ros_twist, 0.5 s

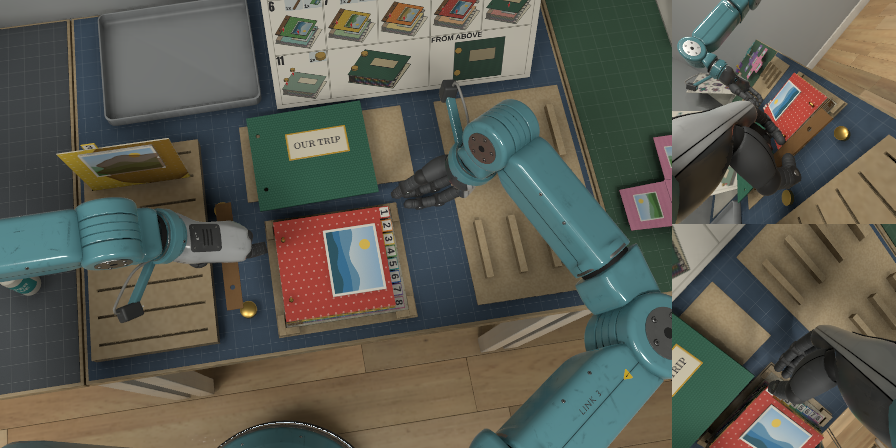R 514 -292 58, -2 79 -61, 0 -61 -79, 15, tips 15 32 124, 21 62 125, 5 61 125. L 449 -31 87, 14 0 -99, -2 100 0, 9, tips 18 -30 107, 18 -62 108, 7 -45 64. Base. Camera 199 -143 979, 29 -4 -95, -14 -99 0

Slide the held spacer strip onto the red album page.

right_twist: {linear: {x: 0.112, y: 0.015, z: -0.020}, angular: {x: 0.02, y: 0.00, z: 0.01}}
right_gripper: {position: 0.014}
right_thumb: {thumb_x: 0.000, thumb_y: 0.000, thumb_z: 0.000}
right_index: {index_x: 0.000, index_y: 0.000, index_z: 0.000}
right_middle: {middle_x: 0.000, middle_y: 0.000, middle_z: 0.000}
left_twist: {linear: {x: -0.018, y: -0.092, z: -0.013}, angular: {x: 0.00, y: 0.00, z: 0.00}}
left_gripper: {position: 0.000}
left_thumb: {thumb_x: 0.000, thumb_y: 0.000, thumb_z: 0.000}
left_index: {index_x: 0.000, index_y: 0.000, index_z: 0.000}
left_middle: {middle_x: 0.000, middle_y: 0.000, middle_z: 0.000}
cmd_vel: {linear: {x: 0.000, y: 0.000}, angular: {z: 0.000}}
